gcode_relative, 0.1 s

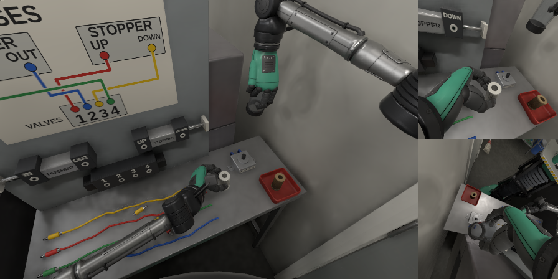R 561 -166 317, 45 6 -89, -89 -7 -45, 46, tips 16 17 124, 24 78 126, 7 76 125, -10 43 56, -22 42 51. L 400 -52 108, 26 -71 -66, -94 -34 0, 27, tips 15 -25 124, 24 -68 125, 7 -65 125, -10 -43 56, -22 -41 51. Base. Head -2 47. Camera 79 -2 640, 68 -2 -73, -3 -100 0

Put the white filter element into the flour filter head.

T1 G91 G1 X0.0 Y0.0 Z0.0 A0.0 B0.0 C0.0 S30.9
T2 G91 G1 X18.2 Y-18.0 Z0.6 A0.5 B0.2 C0.8 S11.6
T2 M100 (thumb) 0.0 -1.5 -0.5
